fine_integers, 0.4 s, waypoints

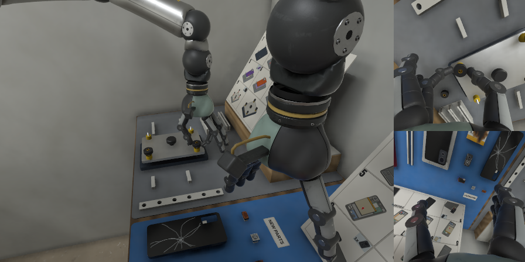R 398 -220 193, 0 0 -100, 0 100 0, 126, tips 0 -75 145, 23 74 147, 0 74 147, -23 74 147. L 502 137 71, -12 -9 -99, -59 81 0, 24, tips 0 24 145, 23 -83 143, 0 -19 147, -23 -83 143. Base. Camera 188 -349 464, 46 71 -53, 82 -57 -5
39790,-22019,19312,1,-31396,-15,12610,0,-7534,14507,2303,7366,14673,0,7366,14673,-2303,7366,14673,50176,13741,7077,9340,-28524,727,2448,0,2355,14507,2303,-8266,14287,0,-1863,14665,-2303,-8259,14286,0,0,0

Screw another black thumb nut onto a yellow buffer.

39798,-22010,19312,0,-31390,-13,12610,0,-7528,14510,2303,7360,14675,0,7360,14675,-2303,7360,14675,50171,13749,7058,9346,-28522,715,3985,0,3002,14514,2303,-9648,13382,0,-2686,14667,-2303,-9890,13280,-1,0,-1
